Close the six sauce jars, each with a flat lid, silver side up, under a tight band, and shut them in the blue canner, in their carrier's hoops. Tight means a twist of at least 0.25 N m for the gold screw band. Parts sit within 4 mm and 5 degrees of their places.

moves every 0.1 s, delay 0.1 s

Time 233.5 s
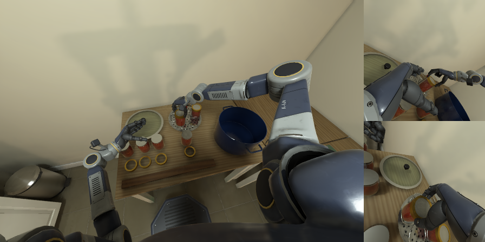C552 R499641381500600500419500559063t516509624i523586626m506587626r490543556l478542551e579556327 L453626339596507526526500403096t515512623i521395624m504394625r487393621l472397603e448633232

R503502503501480500500e508544494
R503503504501479501500
R503502503501484501500
R502501501500490500500t501535493
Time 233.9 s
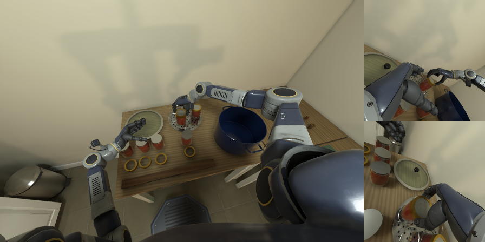C552 R500643383499600500407499537063t516509624i523586626m506587626r490543556l478542551e581570325 L453626339596507526526500403096t515512623i521395624m504394625r487393621l472397603e448633233

R501498500500495499500
R500498499501497499500
R500498499
R500498499500500500500
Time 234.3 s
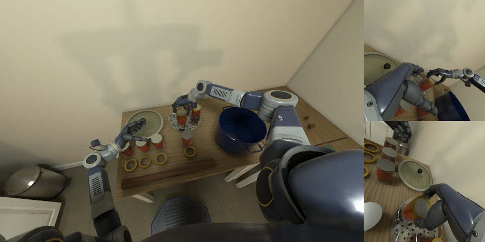C552 R501643383500600501404499529063t516509624i523586626m506587626r490543556l478542551e580573325 L453626339596507526526500403096t515512623i521395624m504394625r487393621l472397603e448633232

Rt500535493
hold
hold
hold
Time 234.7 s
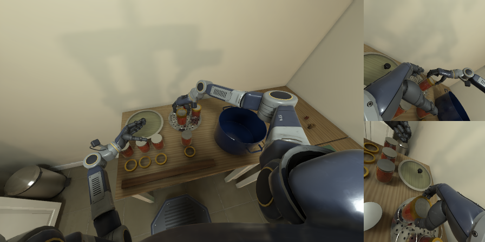C552 R501644383500600500404499530063t515509624i523586626m506587626r490543556l478542551e580573325 L453626339596507526526500403096t515512623i521395624m504394625r487393621l472397603e448633232

hold
R499501498
R499506499
R499513499500500501500e494508501
R499517499e494511500
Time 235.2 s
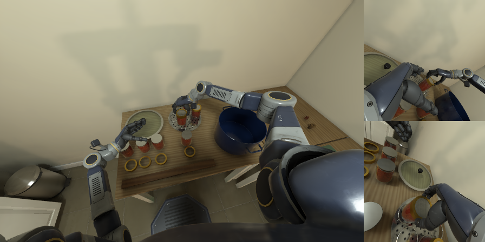C552 R500645383500600500404499529063t515509624i523586626m506587626r490543556l478542551e579574325 L453626339596507526526500403096t515512623i521395624m504394625r487393621l472397603e448633233

R499518498e494513499
R500516498500500500500e494512499
R500512499e493508501
R500509499
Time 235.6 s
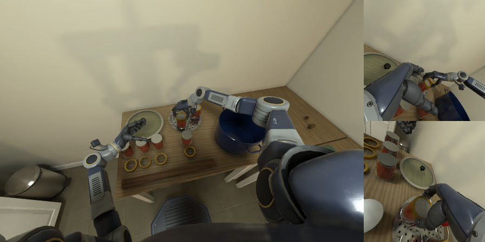C552 R500654383499600500404499530063t515509624i523586626m506587626r490543556l478542551e577579325 L453626339596507526526500403096t515512623i521395624m504394625r487393621l472397603e448633232

R500506498
R501503498
hold
hold
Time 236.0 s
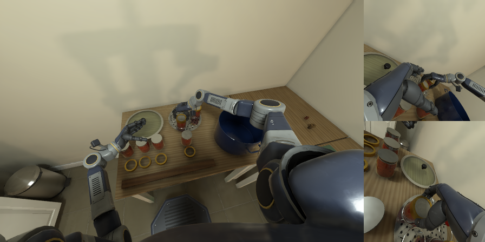C552 R500658383499600500404499530063t515509624i523586626m506587626r490543556l478542551e576581324 L453626339596507526526500403096t515512623i521395624m504394625r487393621l472397603e448633232

R500498499
hold
hold
hold
hold
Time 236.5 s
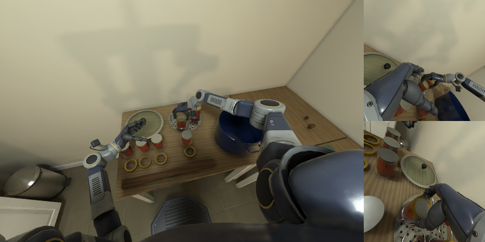C552 R500658383499600500404499530063t515509624i523586626m506587626r490543556l478542551e576581324 L453626339596507526526500403096t515512623i521395624m504394625r487393621l472397603e448633232

hold
R500499499t500518498i499491500m501491499
Rt500499500i500499500m500499500
Rt500499500i500502500m500501500
Rt500498500i500503500m500503500
Rt500498500i500504500m500504500
Rt500491500i500508500m500508500r500499502l500499501
Rt500488500i500512500m500511500r500497503l501497503
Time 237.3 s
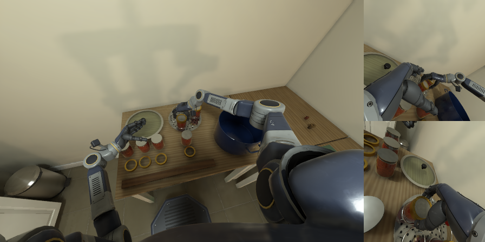C552 R500658384498600500404498530070t515505624i523590626m506590626r490543556l478542551e576582324 L453626339596507526526500403096t515512623i521395624m504394625r487393621l472397603e448633233

Rt500492500i500507500m500507500r500498506l500499504
Rt500498500i500501500m500502500r500499504l500499503
Rm500499499l500501504
Ri500499499r500500502l501499504
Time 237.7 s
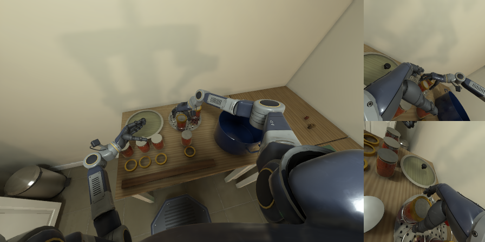C552 R500658384499600500404499530090t515494624i523599626m506599626r490541561l478540555e576582325 L453626339596507526526500403096t515512623i521395624m504394625r487393621l472397603e448633233

Rt500501500l501499504
Rr500500502
Rr500500502
R500496498r500500502
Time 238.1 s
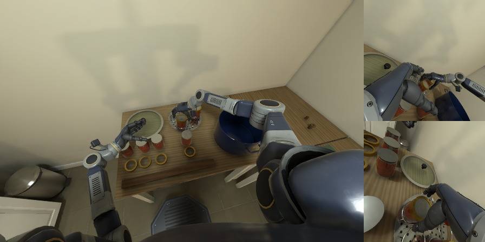C552 R500658384499600500404499530087t515496624i523598625m506598625r490540564l479539559e576582325 L453626339596507526526500403096t515512623i521395624m504394625r487393621l472397603e448633233

R500491498r500500502
R501484494500502500500
R503479486500506500500
R504482482500509500500e519473498
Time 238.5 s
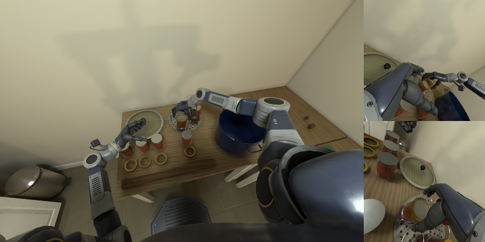C552 R501653382499600500405499532087t515496624i523598625m506598625r490540566l479539559e578579324 L453626339596507526526500403096t515512623i521395624m504394625r487393621l472397603e448633233

R504490485500512500500e510472502
R503497489500514500500e505475502
R502499491500514500500e499476504
R501499491500514500500e495471505
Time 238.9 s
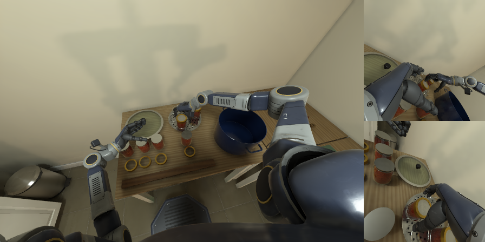C552 R502649376499600501413499549087t515496624i523598625m506598625r490540566l479539559e584567324 L453626339596507526526500403096t515512623i521395624m504394625r487393621l472397603e448633233

R501498491500514500500e488466507 Le500499501
R502498490499514500500e487470506
R502499489499515500500e494484502
R502500488499516500500e505505498
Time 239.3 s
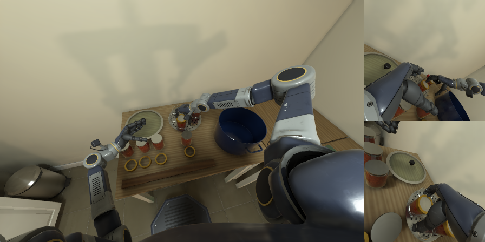C552 R503649372499600500427499568087t515496624i523598625m506598625r490540566l479539559e581552327 L453626339596507526526500403096t515512623i521395624m504394625r487393621l472397603e448633233

R503500489500516500500
R503499490500517500500
R502499490500517500500
R502499490501516500500
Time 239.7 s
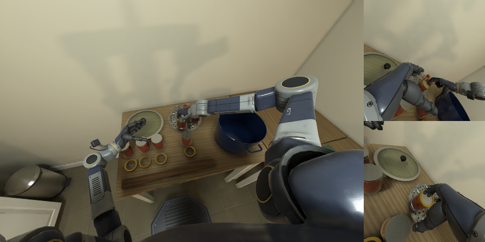C552 R504649368499600500444500583087t515496624i523598625m506598625r490540566l479539559e585559324 L453626339596507526526500403096t515512623i521395624m504394625r487393621l472397603e448633233

R503500486500521500500
R505501477500536500500e493528500
R508501470500548499500e481533504
R507501468500551499500e470534507
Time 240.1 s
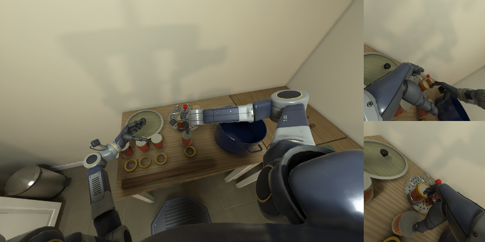C552 R506649361499600501485499599087t515496624i523598625m506598625r490540566l479539559e586570323 L453626339596507526526500403096t515512623i521395624m504394625r487393621l472397603e448633233

R507503468499552499500e463532507
R509506468499552499500e462529505
R510509468499551499500e465531499
R508512469499550499500e470535493
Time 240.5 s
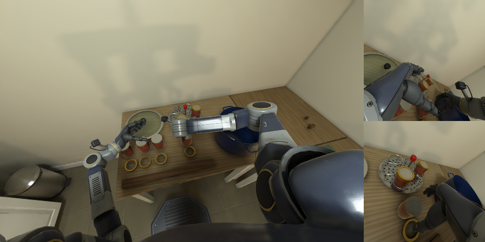C552 R510651347499600501560500580087t515496624i523598625m506598625r490540566l479539559e573584325 L453626339596507526526500403096t515512623i521395624m504394625r487393621l472397603e448633233

R507517471499541499500
R506526474499522499500
R506532480499507500500
R504531489e499511492
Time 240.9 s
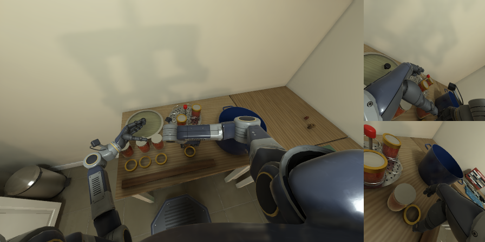C552 R513660336500600500590500543087t515496624i523598625m506598625r490540566l479539559e564598320 L453626339596507526526500403096t515512623i521395624m504394625r487393621l472397603e448633233

R502525496e497506497
R500517499
R500509500
R500504499
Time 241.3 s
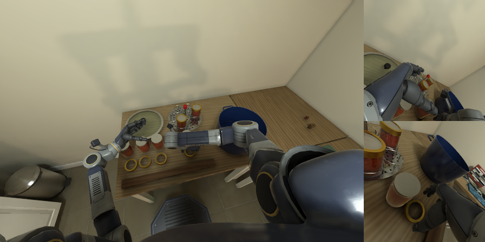C552 R514670335500600500591500543087t515496624i523598625m506598625r490540566l479539559e564602318 L453626339596507526526500403096t515512623i521395624m504394625r487393621l472397603e448633233

hold
R500500499
hold
hold
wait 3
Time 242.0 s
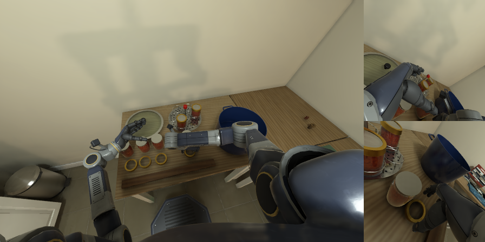C552 R514671335500600500590500543087t515496624i523598625m506598625r490540566l479539559e563603317 L453626339596507526526500403096t515512623i521395624m504394625r487393621l472397603e448633233

R501499500
hold
hold
R500505499
R499511498
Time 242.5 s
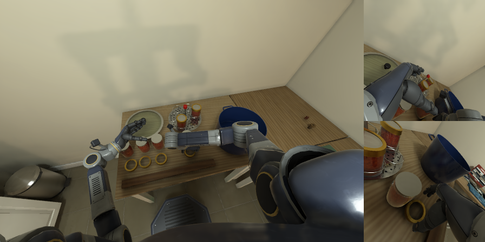C552 R514671335500600500590500543087t515496624i523598625m506598625r490540566l479539559e564603317 L453626339596507526526500403096t515512623i521395624m504394625r487393621l472397603e448633233

R499515498
R500516499
R500514499
R500511499
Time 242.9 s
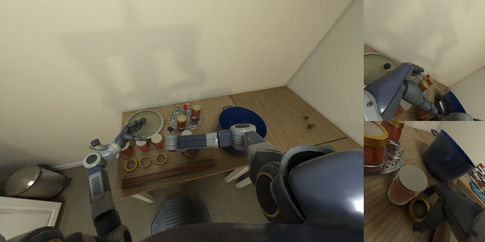C552 R514678335500600500590500543087t515496624i523598625m506598625r490540566l479539559e562605316 L453626339596507526526500403096t515512623i521395624m504394625r487393621l472397603e448633233

R501507500
R500504499e497499501
R500502499
hold
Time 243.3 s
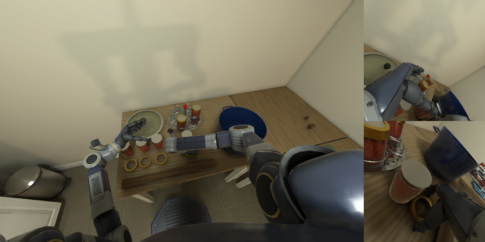C552 R513681335500600500590500543087t515496624i523598625m506598625r490540566l479539559e561606315 L453626339596507526526500403096t515512623i521395624m504394625r487393621l472397603e448633233

hold
Rt500504500i500494500m500495500
Rt500512500i500487500m500487500
Rt500512500i500487500m500487500
Rt500511500i500487500m501488500
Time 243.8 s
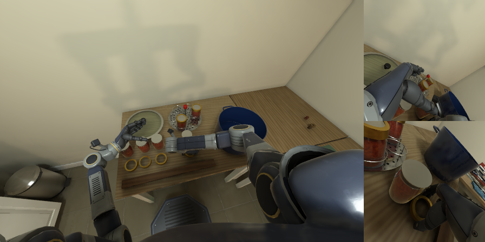C552 R514681335500600500590500543070t515503625i523588625m506589625r490540566l479539559e561606315 L453626339596507526526500403096t515512623i521395624m504394625r487393621l472397603e448633233

Rt500501500i500499500m501500500
Rt501514500i500494500m500496499r500500499l500500499
Rt502528497i499489499m499490498r500500497l500500497
Rt502537494i499483498m499484497l501500497
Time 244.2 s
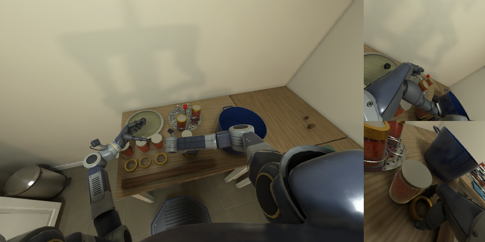C552 R514681335500600500590500543065t515506624i524586625m506586625r490540565l479539559e561606315 L453626339596507526526500403096t515512623i521395624m504394625r487393621l472397603e448633233

Rt502535495i498482499r500500497
Rt502536494i498479498m500481497r500500497l501501498
Rl500500498
Rr500500497l500500498
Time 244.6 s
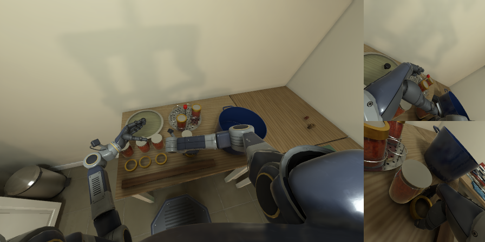C552 R514681335500600500590500543063t515507625i524585625m506585625r490540561l479540556e561606315 L453626339596507526526500403096t515512623i521395624m504394625r487393621l472397603e448633233

R500499499t503537493r500500497l500500498
R500493498
R500486498r499501498l500501498
R500475498
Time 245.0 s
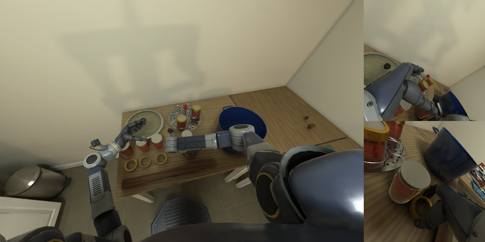C552 R514679334500600500590500543063t515507625i524585625m506585625r491540558l479540553e562606315 L453626339596507526526500403096t515512623i521395624m504394625r487393621l472397603e448633233

R500465499e504488508
R499454501r500501499l500501499e503484511
R499449503500498499500e503480514
R499458506500484499500e508475515
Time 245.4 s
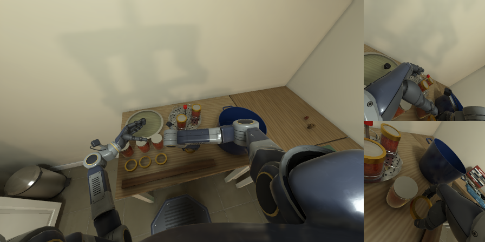C552 R513662335500600500590500543063t515507625i524585625m506585625r490541557l478541552e564601318 L453626339596507526526500403096t515512623i521395624m504394625r487393621l472397603e448633233

R498471508500469500500r500501499l500501499e516470513
R499483507500458500500e525465510
R499491505500450500500e532462506
R499495503500448500500e537458502
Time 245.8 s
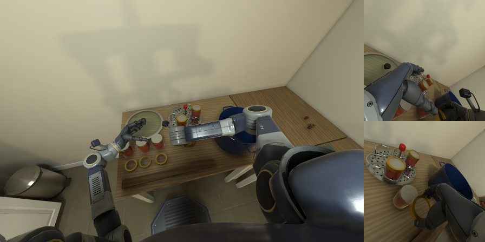C552 R512650339500600500549500587063t515507625i524585625m506585625r490542556l478542551e574584325 L453626339596507526526500403096t515512623i521395624m504394625r487393621l472397603e448633233

R499495504500448500500e539456496
R498496505500447500500e538453491
R498496505500448500500e533452488
R498497506500450501500e527455486
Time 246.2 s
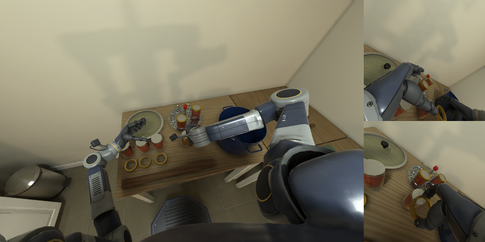C552 R512649340501600500480500598063t515507625i524585625m506585625r490542556l478542551e586569323 L453626339596507526526500403096t515512623i521395624m504394625r487393621l472397603e448633233

R497498506499451501500
R497498506499453501500
R497499507500454501500
R497498508500459501500
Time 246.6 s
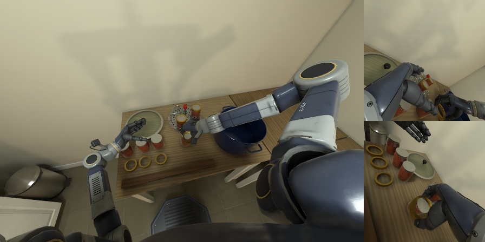C552 R511649343501600500419501559063t515507625i524585625m506585625r490542556l478542551e590547321 L453626339596507526526500403096t515512623i521395624m504394625r487393621l472397603e448633233

R496497507500468502500e462472510
R497498505500473501500e480492506
R500500503500474500500e490502505
R500501503500470500500e489508507
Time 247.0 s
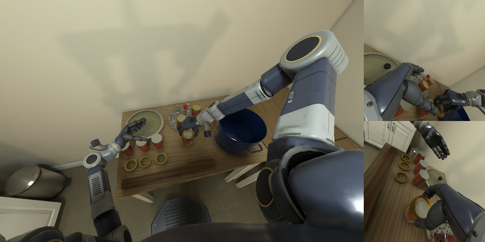C552 R510648346500600501401500513063t515507625i524585625m506585625r490542556l478542551e576534324 L453626339596507526526500403096t515512623i521395624m504394625r487393621l472397603e448633233

R497501504499459500500e490520510
R496501505499450500500e492534512
R498502506500448500500e490545513
R498503507500448500500e484548511
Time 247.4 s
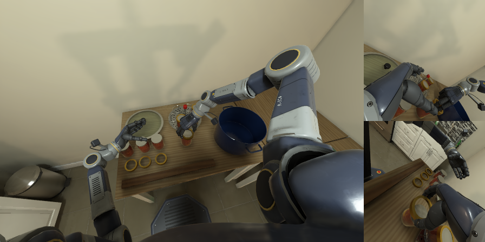C552 R509649348499600500414500450063t515507625i524585625m505585625r490542556l478542551e572542328 L453626339596507526526500403096t515512623i521395624m504394625r487393621l472397603e448633233

R498503506500449499500e473545510 Le500500501
R499503505500453499500e463532508
R498502504500458499500e458516506
R497500503500464500500
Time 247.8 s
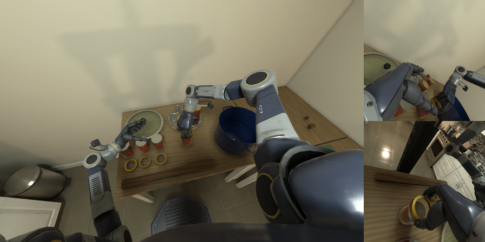C552 R509651351500600500470500405063t515507625i524585625m505585625r490542556l478542551e562560332 L453626339596507526526500403096t515512623i521395624m504394625r487393621l472397603e448633233

R497500501500471500500
R498500501500479500500
R499500501500487500500
R500500500500492500500
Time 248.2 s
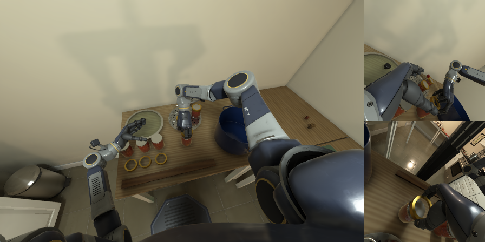C552 R508650353500600500509500400063t515507625i524585625m505585625r490542556l478542551e549562334 L453626339596507526526500403096t515512623i521395624m504394625r487393621l472397603e448633233

R500500499500496500500
R499500498500498500500
hold
hold
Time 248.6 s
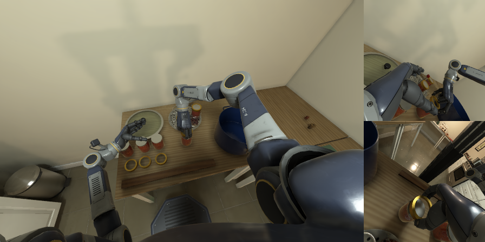C552 R508651353500600500515500401063t515507625i524585625m505585625r490542556l478542551e547562334 L453626339596507526526500403096t515512623i521395624m504394625r487393621l472397603e448633233

hold
R502503498501500500500
R503508498
R502511498501500500500
R501512499
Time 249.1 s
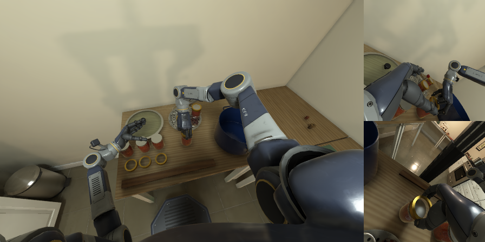C552 R509653353500600500515500401063t515507625i524585625m505585625r490542556l478542551e547563334 L453626339596507526526500403096t515512623i521395624m504394625r487393621l472397603e448633233

R500511499501500500500e499511498
R500508498e500512499
R500505499
R500503499500501500500
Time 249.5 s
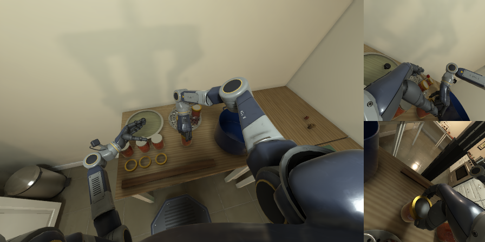C552 R509658352500600501515501401063t515507625i524585625m505585625r490542556l478542551e547567333 L453626339596507526526500403096t515512623i521395624m504394625r487393621l472397603e448633233

R500501499501503500500
R500501499501505500500
R500501499500510500500
R500501499500516500500
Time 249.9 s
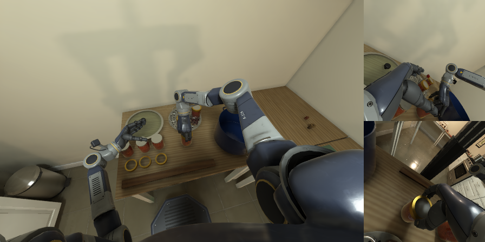C552 R508658353501600501511501401063t515507625i524585625m505585625r490542556l478542551e547568333 L453626339596507526526500403096t515512623i521395624m504394625r487393621l472397603e448633233

R500501499501524501500
R500501499501532501500
R500501499501543500500
R500501499501552500500
